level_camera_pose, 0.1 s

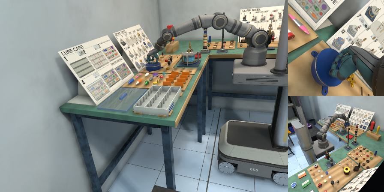R 15 386 1339, -1 100 1, -92 -1 39, 4, tips 15 26 90, 16 48 91, 5 37 54. Base. Camera 1223, -5 42 91, 99 11 0
R504596585499600501408499539004t500500500i500500500m500500500 B500500500

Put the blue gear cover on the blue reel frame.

R504594585499600501408499539000t501506498i501495498m500501498
